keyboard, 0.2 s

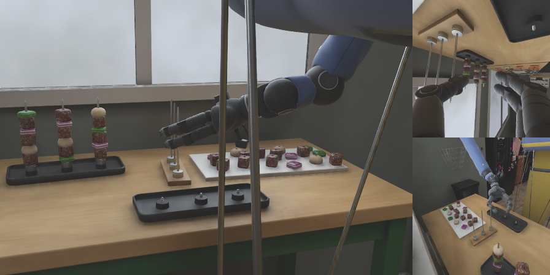R -66 264 1017, -88 40 27, -29 -1 -96, 54, tips 0 -38 177, 15 39 178, -15 39 178. Camera 414, 0 26 97, 100 -2 0

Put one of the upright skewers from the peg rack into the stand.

> d34 f17 w32 i2 q7 j8 x21 thumb 0 11 0 index 0 -9 0 middle 0 -9 0
